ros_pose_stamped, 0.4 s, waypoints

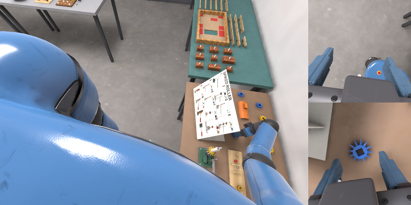R 579 -347 854, 7 10 -99, 79 -61 0, 70. L 183 517 1057, 40 15 -91, 34 -94 0, 94. Base. Camera 85 33 1747, 39 23 -89, 51 -86 0
right_pose: {position: {x: 0.5786, y: -0.3466, z: 0.8542}, orientation: {x: -0.895, y: -0.442, z: -0.054, w: 0.028}}
right_gripper: {position: 0.0696}
left_pose: {position: {x: 0.1829, y: 0.5173, z: 1.0571}, orientation: {x: -0.961, y: -0.171, z: -0.212, w: 0.038}}
left_gripper: {position: 0.0940}
base: {forward: 0.0000, left: 0.0000, turn_left: 0.000}

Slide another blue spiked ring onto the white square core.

right_pose: {position: {x: 0.5779, y: -0.3464, z: 0.7951}, orientation: {x: -0.894, y: -0.444, z: -0.055, w: 0.028}}
left_pose: {position: {x: 0.1825, y: 0.5172, z: 1.0082}, orientation: {x: -0.961, y: -0.171, z: -0.213, w: 0.038}}
base: {forward: -0.0001, left: -0.0001, turn_left: 0.000}
